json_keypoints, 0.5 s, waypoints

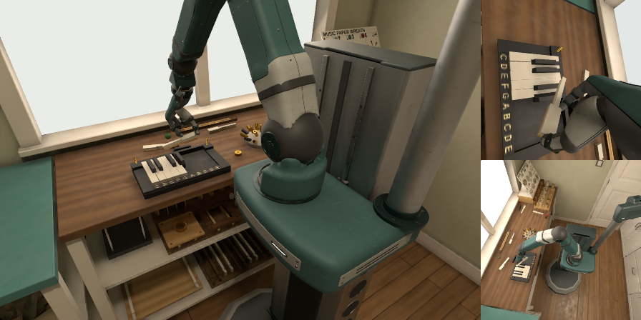R 107 -447 152, -38 22 -90, 56 -72 -41, 31, tips 16 15 124, 15 77 125, 7 44 63. Base. Camera 378 355 574, -42 -73 -54, -86 50 0
{"arm": {"points": [152.8, -473.0, 260.2, 92.9, -428.7, 162.8, 121.4, -465.6, 141.9], "thumb": [15.8, 14.8, 124.4], "index": [15.3, 77.4, 125.2], "middle": [6.6, 44.4, 62.9]}, "base": [0.0, 0.0, 0.000]}

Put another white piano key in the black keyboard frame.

{"arm": {"points": [126.2, -454.9, 270.4, 107.8, -417.6, 156.3, 116.2, -452.3, 149.4], "thumb": [16.3, 26.9, 123.4], "index": [16.4, 65.5, 123.7], "middle": [6.6, 44.5, 62.9]}, "base": [0.1, 0.0, 0.000]}
